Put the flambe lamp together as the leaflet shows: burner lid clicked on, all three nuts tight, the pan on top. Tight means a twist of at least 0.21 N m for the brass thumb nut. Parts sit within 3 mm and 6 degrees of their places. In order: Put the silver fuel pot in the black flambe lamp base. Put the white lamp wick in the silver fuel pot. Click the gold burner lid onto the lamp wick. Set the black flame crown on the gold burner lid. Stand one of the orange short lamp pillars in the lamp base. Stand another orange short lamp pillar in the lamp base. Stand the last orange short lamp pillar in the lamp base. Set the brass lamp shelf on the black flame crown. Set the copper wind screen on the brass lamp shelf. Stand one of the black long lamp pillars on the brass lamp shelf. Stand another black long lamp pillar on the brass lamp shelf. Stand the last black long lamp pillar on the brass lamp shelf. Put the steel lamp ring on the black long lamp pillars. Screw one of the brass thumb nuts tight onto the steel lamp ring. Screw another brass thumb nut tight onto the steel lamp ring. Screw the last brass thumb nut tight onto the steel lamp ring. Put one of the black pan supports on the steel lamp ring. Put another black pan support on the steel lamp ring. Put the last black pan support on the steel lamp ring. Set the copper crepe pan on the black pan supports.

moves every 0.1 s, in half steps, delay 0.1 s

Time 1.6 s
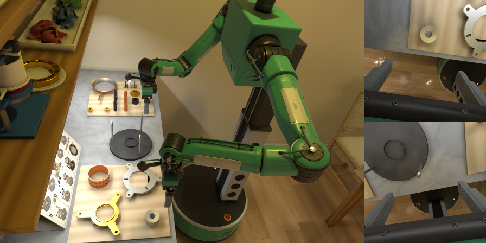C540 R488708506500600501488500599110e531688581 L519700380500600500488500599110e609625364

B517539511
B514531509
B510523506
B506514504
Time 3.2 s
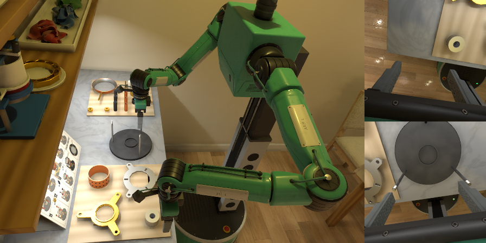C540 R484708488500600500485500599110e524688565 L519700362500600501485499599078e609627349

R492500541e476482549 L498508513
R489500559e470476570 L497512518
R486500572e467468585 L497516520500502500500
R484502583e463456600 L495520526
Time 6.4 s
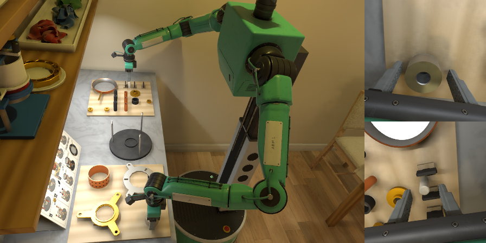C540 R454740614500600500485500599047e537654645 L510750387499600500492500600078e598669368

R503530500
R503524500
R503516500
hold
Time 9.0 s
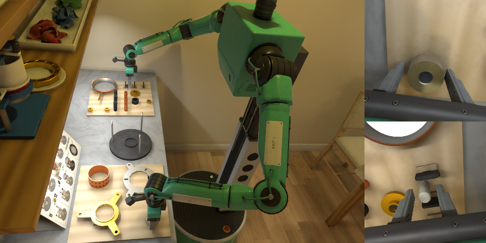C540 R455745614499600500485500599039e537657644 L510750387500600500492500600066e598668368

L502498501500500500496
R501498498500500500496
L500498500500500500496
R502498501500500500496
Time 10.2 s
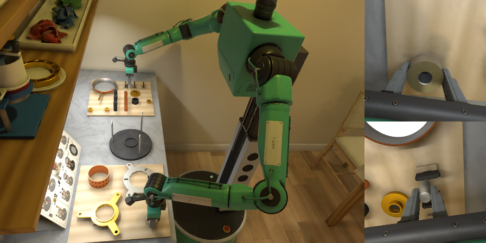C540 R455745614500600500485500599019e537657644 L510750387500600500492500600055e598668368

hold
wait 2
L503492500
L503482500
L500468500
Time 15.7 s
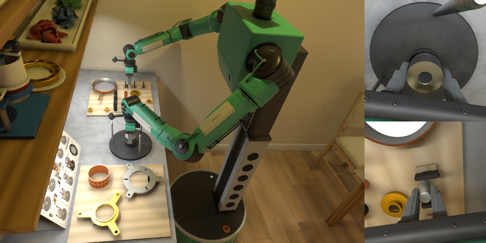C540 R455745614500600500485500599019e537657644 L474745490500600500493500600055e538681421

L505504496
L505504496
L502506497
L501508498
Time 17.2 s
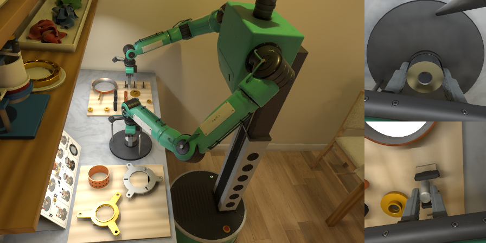C540 R455745614500600500485500599019e537657644 L475748489500600500493500600055e539682422

hold
hold
L503494500
L504488498
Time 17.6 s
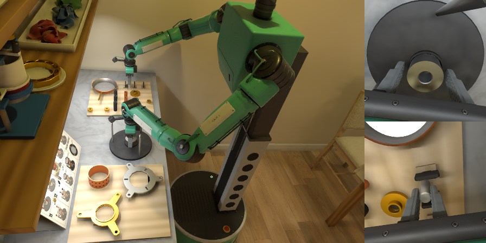C540 R455745614500600500485500599019e537657644 L475748489500600500493500600070e539682422

L504476498
L504464498
L502448497
L502434497
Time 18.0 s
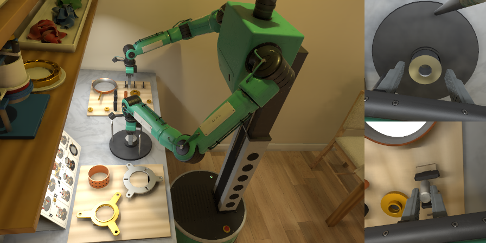C540 R455745614500600500485500599019e537657644 L475740489500600500493500600070e538680420

L501422498
L500414500
L500410500
L501410496
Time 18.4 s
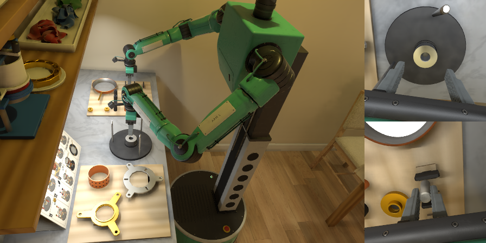C540 R455745614500600500485500599019e537657644 L475722489500600500493499600070e535677418

L499420477
L495434449500502500500
L495456426
L494476414500502500500
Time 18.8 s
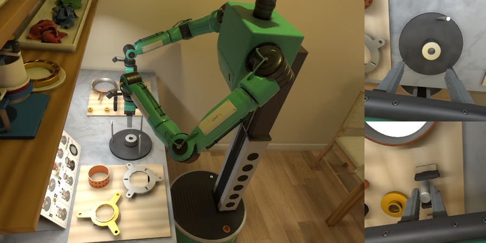C540 R455745614500600500485500599019e537657644 L473708480499600501494499600070e534672410

R501494498 L494492411498502499522e517478440
R501488498 L492498410
R503476500 L491498408500502500500
R504464498 L493500408500504500500
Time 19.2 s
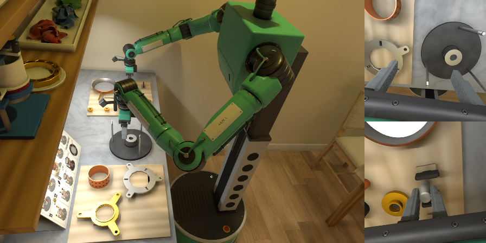C540 R455743614500600500485500599019e537655644 L471707460500600500495500600092e539668397

R503446500 L493498408500504500500
R502430501 L492498407500504500500
R502424487e495470516 L492496407
R503428462 L490498406499502502500
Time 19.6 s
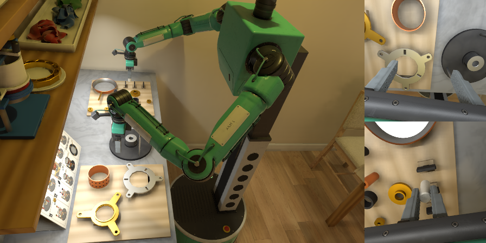C540 R455730614500600500485500599019e538649649 L469707440500600500498500600092e545664386

R505446436500500500500 L490500406499504502500
R505472419 L492502407500504500500
R506492408 L491506408
R506498405 L491508408500502500500
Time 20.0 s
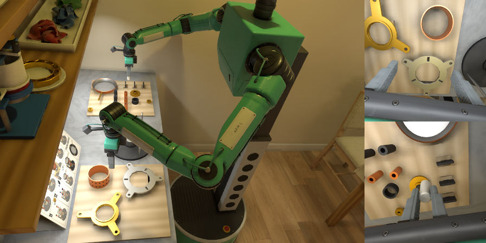C540 R455722597500600500485500599019e534651645 L466708420500600500501500600092e550660378

R506498405 L492514410e515478474
R507500406 L494522411499502502500
R507500406 L495536416
R505498406 L495550429500502500500
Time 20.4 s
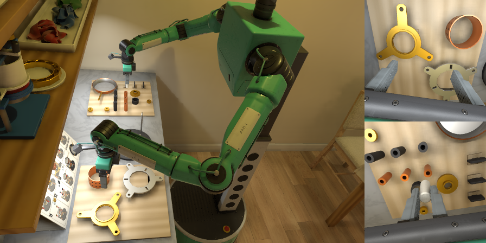C540 R456723577500600500485500599019e528658636 L464713401499600500502500600092e554657373

R503498408e463524445 L496564442
R506500408 L498576456
R506500408 L503578470
R506500408 L504574481
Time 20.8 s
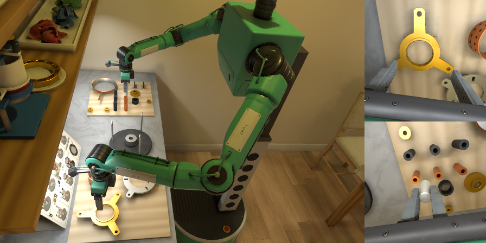C540 R457723553500600500485500599019e521664624 L464731389500600500503500600092e555660375

R508498409 L502562487
R508496409 L504552491
R511498411 L504538495
R514500411 L502524501
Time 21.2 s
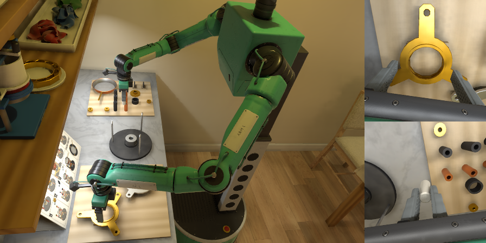C540 R458723536500600500485500599019e515669610 L464742388500600500503500600092e554664378

R518502411 L503512502
R522500409e478512432
R528502411 L502498501
R531502414
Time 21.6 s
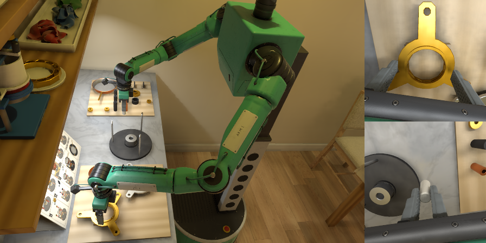C540 R462724516500600500485500599019e511673596 L464744388500600500503500600092e554664379

R535502416
R537502420
R537504423
R537506430
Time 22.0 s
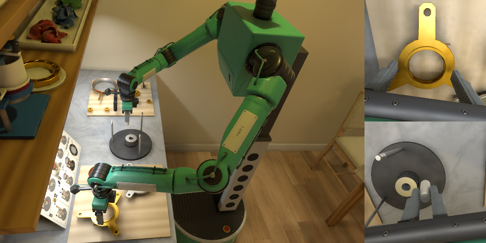C540 R470725497500600500485500599019e511676581 L464744388500600500503500600092e554664379

R529512447
R519524467
R512528484
R507522498
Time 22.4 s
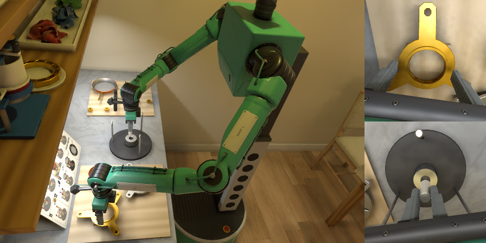C540 R474729489500600500485500599019e512678574 L464744388500600500503500600092e554664379

R504512501
R503504502e494496498
hold
hold
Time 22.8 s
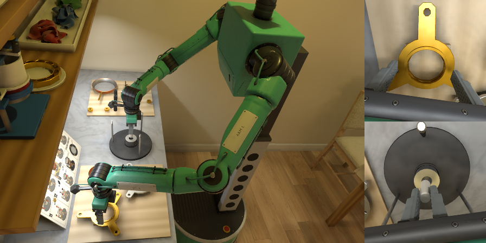C540 R475731488500600500485500599019e512678574 L464744388500600500503500600092e554664379

hold
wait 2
R502498504 L504496505
hold
R502498504
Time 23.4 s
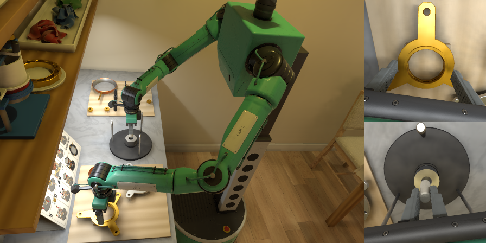C540 R475731489500600500485500599019e512678574 L464743388500600500503500600092e554664379

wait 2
R502500504
R504504505
R505506506
R505508506502500501500
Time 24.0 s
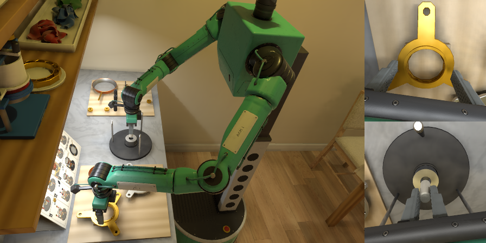C540 R475732489500600500485500599019e513679575 L464744388500600500503500600092e554664379

R504510505
R502514504
R502514504 L500498503
R502514501
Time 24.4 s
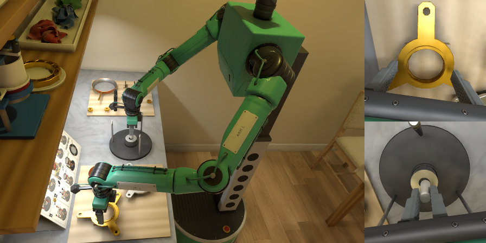C540 R475735490499600501485499599019e513680575 L464744388500600500503500600092e554664379

R502516501
R505520504
R503516502
R503516502
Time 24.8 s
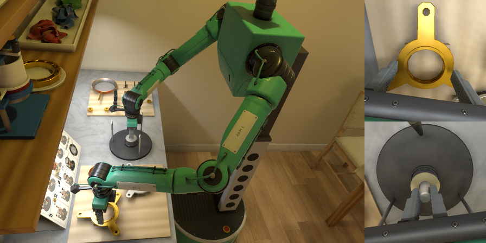C540 R475739490499600501485499599019e514680574 L464744388500600500503500600092e554664379

R503512502
R502508504
R502506504
hold
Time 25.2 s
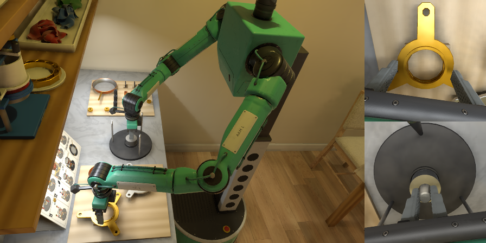C540 R475742490499600500485499599019e515681574 L464744388500600500503500600092e554664379

hold
hold
R502500504500500500526
hold
R503498502
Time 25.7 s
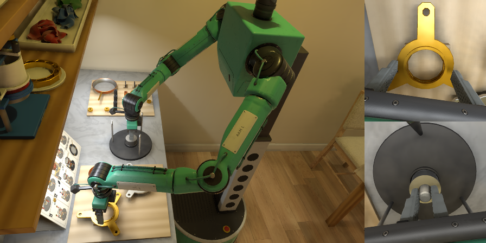C540 R475742490499600500485499599042e515681574 L464744388500600500503500600092e554664379

hold
R502494501
R502488501
R502476501
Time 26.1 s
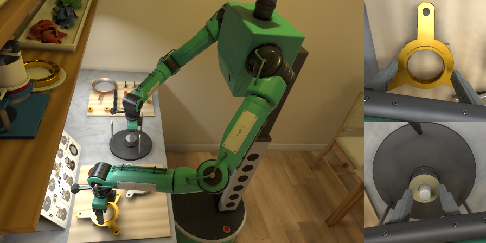C540 R476741490499600501485499599045e515681574 L464744388500600500503500600092e554664379

R499462502
R496448505
R495438514
R488444533
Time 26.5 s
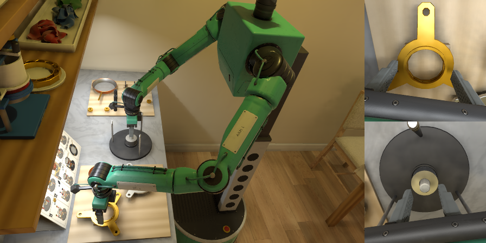C540 R475731491499600500485499599045e513679576 L464744388500600500503500600092e554664379

R472460559e484478545
R464478575
R464490585
R467494588
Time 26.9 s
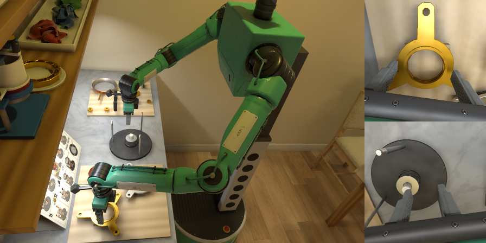C540 R467725506499600500485500599045e511675588 L464744388500600500503500600092e554664379

R471496586
R477500588
R481502593
R487502595e514480568
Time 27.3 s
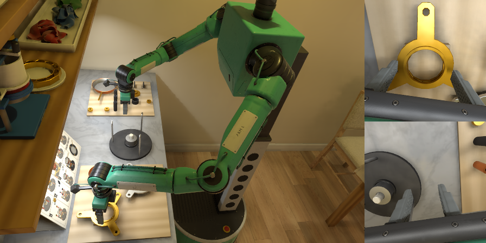C540 R462725525499600500485499599045e514672603 L464744388500600500503500600092e554664379

R491502593
R498506593
R504506592
R508504593
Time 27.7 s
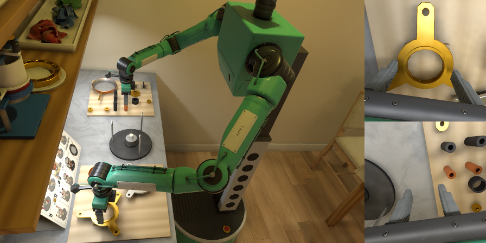C540 R461726545499600500485500599045e519668618 L464744388500600500503500600092e554664379

R511504593498500499500
R511504593
R509504592
R509502592
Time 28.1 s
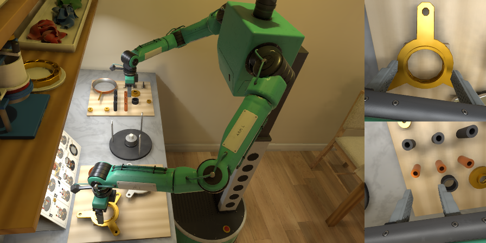C540 R462727565500600500485500599045e528663632 L464743388500600500503500600092e554664379

R515504591
R515506591e530464550
R513506590
R510516584
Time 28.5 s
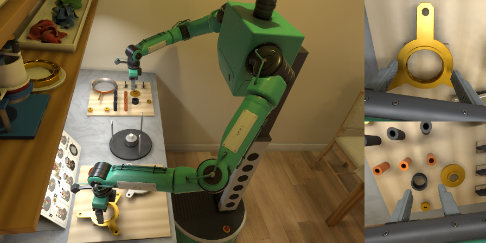C540 R465729585500600500485500599045e536655644 L464743388500600500503500600092e554664379

R509534576
R507550558
R505562534
R504560515
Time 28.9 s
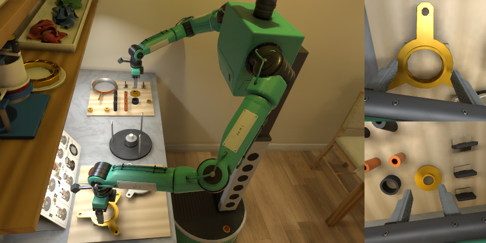C540 R466741598500600499485501599045e540655647 L464743388500600500503500600092e554664379

R501550506 L503498500
R500538500
R503528500
R503522500
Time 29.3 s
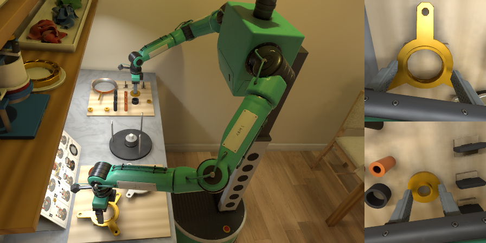C540 R466749599500600500485500599045e540659644 L464743388500600500503500600092e554664379

R502516501
R503510500
hold
R503504500
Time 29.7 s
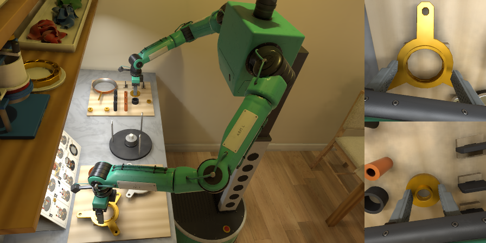C540 R466751599500600500485500599045e540660643 L464743388500600500503500600092e554664379

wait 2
R502506497
R501508496
hold
R501508496500500500491
hold
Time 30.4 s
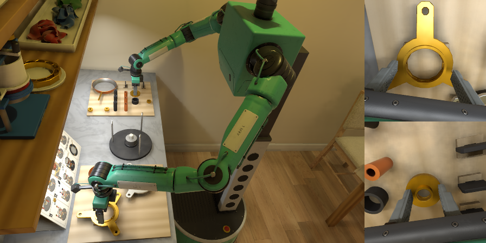C540 R466751598500600500485500599035e540660643 L464743388500600500503500600092e554664379

R502508497498500499491
hold
R503508500500500500491
hold
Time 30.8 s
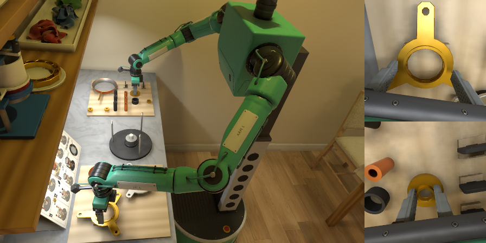C540 R466751598500600500485500599029e540660643 L464743388500600500503500600092e554664379

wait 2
R503502500
R503494500
R503476500
R502456501
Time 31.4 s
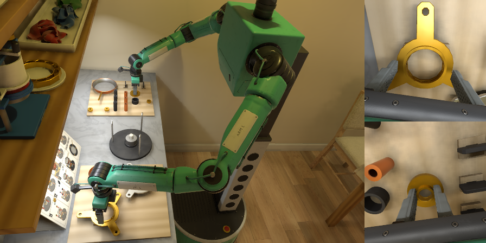C540 R466750598500600500485500599029e540659643 L464744388500600500503500600092e554664379

R504436501
R504424498
R502420491
R500420480
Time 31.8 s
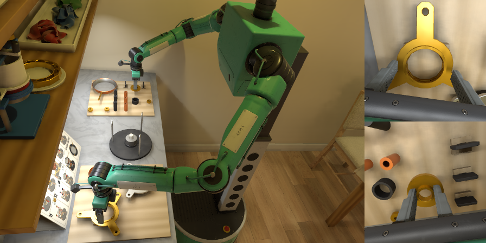C540 R466736598500600500485500599029e540653648 L464743388500600500503500600092e554664379

R496434455e476490495
R494454431
R493474415
R494488411
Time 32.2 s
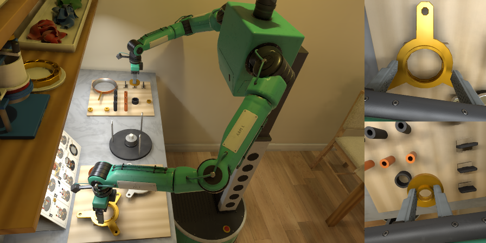C540 R465724587500600500485500599029e535654644 L464743388500600500503500600092e554665379

R492496407
R491498408
R492498410
R497500410
